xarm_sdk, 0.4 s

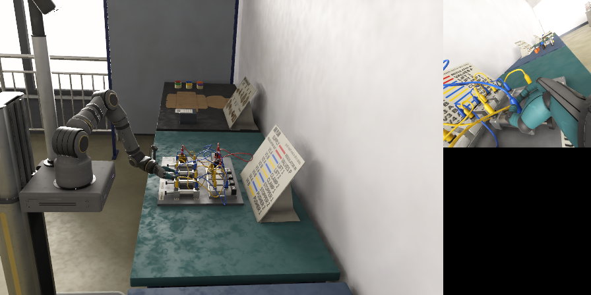R 446 194 65, 97 7 -23, 6 -100 -3, 0, tips 18 30 90, 15 47 91, 6 38 53. Base. Camera 472 -1292 832, 10 92 -39, 100 -8 6
arm.set_servo_cartesian([446.0, 194.1, 65.5, -173.3, -76.3, -2.9])
arm.set_gripper_position(0)
arm.move_thumb(17.9, 30.0, 89.7)
arm.move_index(15.5, 47.3, 91.5)
arm.move_middle(5.7, 37.9, 52.7)
base.move(0.0, 0.0, 0.0)

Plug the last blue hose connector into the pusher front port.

arm.set_servo_cartesian([443.7, 196.0, 60.3, -172.5, -76.1, -3.6])
arm.move_thumb(18.2, 48.0, 79.6)
arm.move_index(20.5, 28.2, 76.4)
arm.move_middle(5.7, 37.9, 52.6)
base.move(-0.2, 0.1, 0.0)
